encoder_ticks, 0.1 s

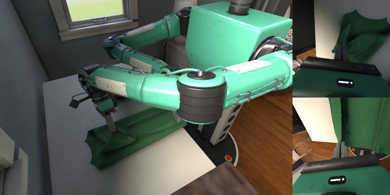R joints 75 21 -93 129 64 -68 112, 343 76 53, 1 44 -90, -3 -90 -44, 4. L joints 98 3 -107 72 93 -104 69, 628 29 116, -3 48 -88, 4 -88 -48, 2. Torso joints 535. Base. Camera 711 434 628, -37 -64 -67, -87 50 0
2898,2282,985,3518,2774,1273,3325,4,3159,2084,828,2870,3105,870,2833,2,535,0,0,2048

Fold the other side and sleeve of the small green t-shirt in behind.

2883,2308,984,3531,2754,1297,3315,3,3154,2032,802,2813,3123,861,2838,4,535,0,0,2048
